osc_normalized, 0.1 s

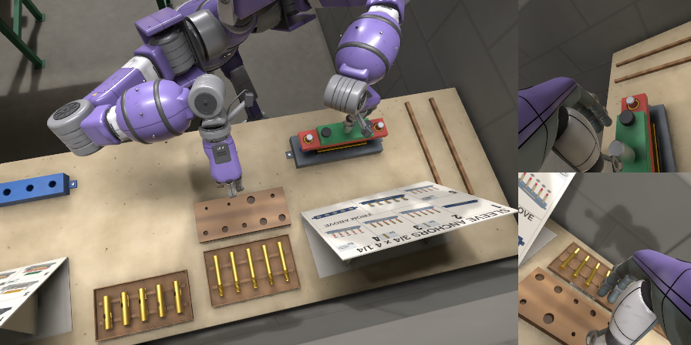R 452 -243 204, 0 0 -100, 94 -35 0, 46, tips 15 17 124, 24 77 125, 6 78 125, -10 41 66. L 495 117 193, 0 0 -100, 7 -100 0, 40, tips 15 -19 125, 23 -74 126, 6 -74 125, -10 -40 66. Base. Camera 657 -340 920, -23 21 -95, 56 82 4

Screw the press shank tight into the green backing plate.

[0.000, 0.000, 0.000, 0.000, 0.000, 0.000, 0.05, 0.000, 0.000, 0.000, 0.000, 0.000, 0.000, 0.000, 0.000, 0.000, 0.000, 0.000, 0.000, 0.000, -0.004, -0.043, 0.001, 0.001, 0.036, 0.16, 0.000, 0.000, 0.000, 0.000, 0.000, 0.000, 0.000, 0.000, 0.000, 0.000, 0.000, 0.000, 0.000, 0.000, 0.000]
